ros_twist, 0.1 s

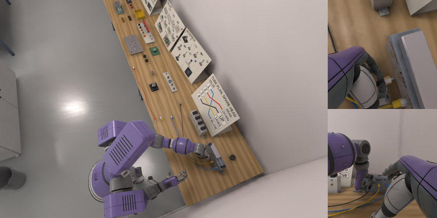R 369 -42 132, 55 55 -63, 82 -19 55, 96, tips 15 -12 123, 21 106 124, 4 106 125, -13 107 122. L 626 36 41, 51 -56 -65, 16 -68 71, 1, tips 18 -34 106, 19 -57 108, 7 -45 63, -10 -43 56. Base. Camera 216 -234 1514, 10 44 -89, 98 -17 2

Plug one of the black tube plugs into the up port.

right_twist: {linear: {x: 0.000, y: 0.000, z: 0.000}, angular: {x: 0.00, y: 0.00, z: 0.00}}
right_gripper: {position: 0.096}
right_thumb: {thumb_x: 0.000, thumb_y: 0.000, thumb_z: 0.000}
right_index: {index_x: 0.000, index_y: 0.000, index_z: 0.000}
right_middle: {middle_x: 0.000, middle_y: 0.000, middle_z: 0.000}
right_ring: {ring_x: 0.000, ring_y: 0.000, ring_z: 0.000}
left_twist: {linear: {x: 0.027, y: 0.006, z: 0.000}, angular: {x: 0.00, y: 0.00, z: 0.00}}
left_gripper: {position: 0.000}
left_thumb: {thumb_x: 0.000, thumb_y: 0.000, thumb_z: 0.000}
left_index: {index_x: 0.000, index_y: 0.000, index_z: 0.000}
left_middle: {middle_x: 0.000, middle_y: 0.000, middle_z: 0.000}
left_ring: {ring_x: 0.000, ring_y: 0.000, ring_z: 0.000}
cmd_vel: {linear: {x: 0.000, y: 0.000}, angular: {z: 0.00}}
